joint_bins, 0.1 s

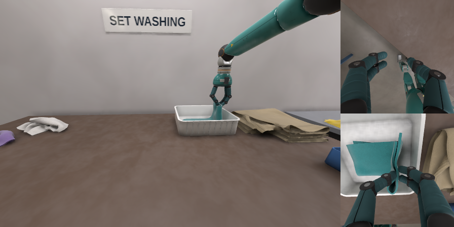R joints 88 86 -109 56 -59 71 -71, 436 -640 130, 0 0 -100, -63 -77 0, 1, tips 0 -9 144, 12 9 145, -12 10 145. L joints 116 68 -117 75 -52 73 -72, 535 327 237, 0 -14 -99, 1 -99 14, 44, tips 0 31 146, 12 -30 147, -12 -31 147. Torso joints 485. Base. Head -42 20. Camera 177 -62 282, 70 -63 -34, -67 -74 0

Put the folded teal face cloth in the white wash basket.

132 125 121 128 132 125 129 0 128 128 128 128 128 128 128 128 128 129 128 128 128 128 128 128 89 128 128 128 128 128 128 128 128 128 128 128 128 128 128 128
